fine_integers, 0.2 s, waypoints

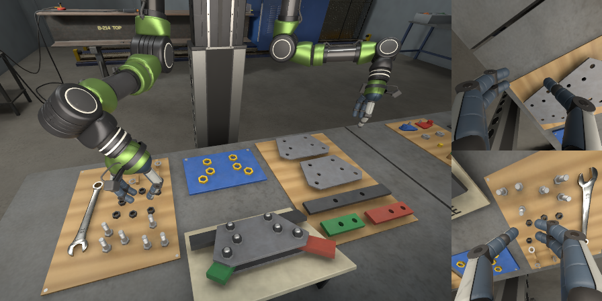R 518 -351 122, -1 0 -100, -26 -97 0, 26, tips 0 -22 145, 12 21 147, -12 21 147. L 354 450 132, 0 0 -100, 82 -57 0, 55, tips 0 37 146, 12 -36 146, -12 -36 146. Base. Camera 890 -260 537, -74 24 -63, 28 96 4
51813,-35138,12157,31114,-4064,-75,2618,0,-2231,14531,1152,2098,14674,-1151,2098,14674,35430,44984,13175,-27849,-14474,51,5537,0,3655,14563,1151,-3592,14639,-1152,-3593,14639,0,0,0

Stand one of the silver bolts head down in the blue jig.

52034,-34564,10092,31169,-3933,32,2629,0,-2258,14538,1151,2137,14701,-1151,2136,14701,35431,44989,13180,-27848,-14473,51,5499,0,3648,14568,1152,-3557,14635,-1152,-3557,14635,0,0,0
